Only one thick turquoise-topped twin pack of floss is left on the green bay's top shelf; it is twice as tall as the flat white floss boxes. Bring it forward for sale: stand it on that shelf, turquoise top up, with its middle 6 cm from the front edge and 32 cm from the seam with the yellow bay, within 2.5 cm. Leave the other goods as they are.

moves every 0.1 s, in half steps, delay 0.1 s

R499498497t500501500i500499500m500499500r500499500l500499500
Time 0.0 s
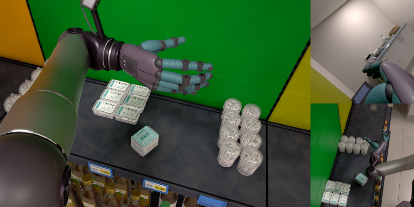C546 R520575355595501531531490405096t515488623i521606624m504606625r487607622l472604602e467562279

R494500498499498502500t500504501i500495501m500495500r500495500l500497502
R486502500499496504500t500505501i500494501
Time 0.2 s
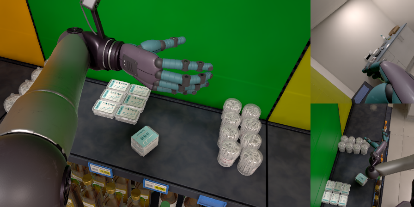C546 R519575355595501531531489405096t515490623i521603625m504604625r487605622l472603603e467562279

R471514500499494509500t500505501m500495500r500495500
R454528500497490515500t500506501i500498500m500500501l500497501
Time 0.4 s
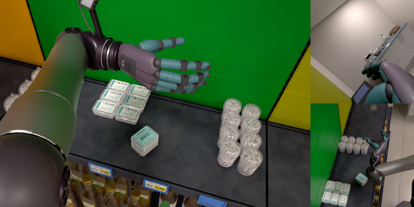C546 R518576355595503532532490406093t515492624i521600625m504602625r488602622l472602604e467562279

R439550497491486523500t500510502i500496501m500499500
R429570497487484530500t500499500i500501500m500498500
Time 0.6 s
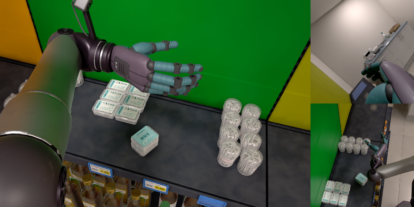C546 R513580355593509536536490407087t515498625i521598626m504601626r488600622l472599605e466561278

R426588495483484532500i500501500
R427600496480484532500t500495499
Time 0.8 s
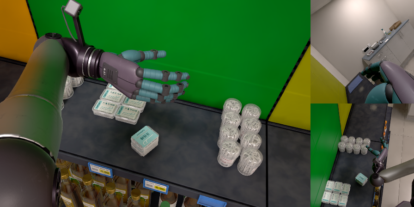C546 R506587355590519540542489410088t515496625i521599626m504599626r488600622l472599605e465561277

R433606495478484531500
R437610496477482530500
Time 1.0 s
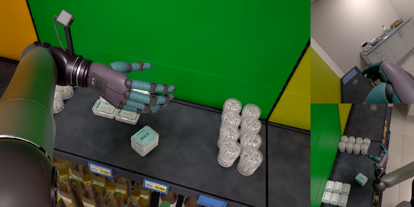C546 R502594355587527542546488412089t515495625i521599626m504599626r488600622l472599605e465561277

R442614496479482527500
R446618497480482525500e512512525
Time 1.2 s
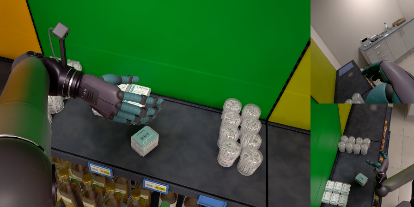C546 R495606355581539544553486416090t515494625i521599626m504599626r488600622l472599605e465561278

R452622499481482524500
R460622502482482522500
